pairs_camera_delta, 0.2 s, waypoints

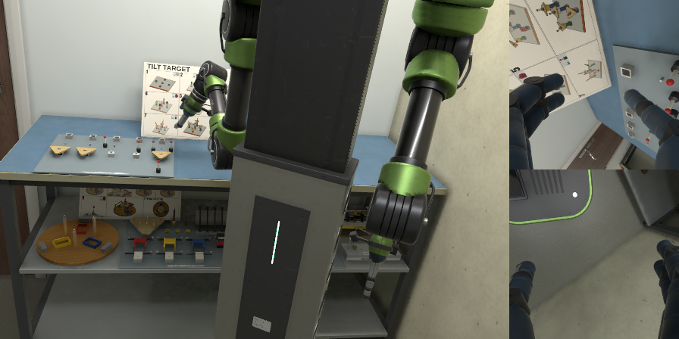R 336 299 1244, -4 81 59, 37 -53 76, 126, tips 0 -75 146, 12 74 147, -12 74 147. L -271 -196 1603, -50 28 82, -28 84 -46, 65, tips 0 42 145, 12 -41 146, -12 -40 147. Base. Camera 1509, 12 -90 -42

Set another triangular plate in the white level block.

R: index index_x=+0 index_y=+0 index_z=+0 middle middle_x=+0 middle_y=+0 middle_z=+0 | L: position x=-28 y=+6 z=-14 rotation rx=-9.3 ry=+0.9 rz=+7.3 grip=-1 thumb thumb_x=+0 thumb_y=+0 thumb_z=+0 index index_x=+0 index_y=+0 index_z=+0 middle middle_x=+0 middle_y=+0 middle_z=+0 | base forward=+0 left=+0 turn_left=+0.0
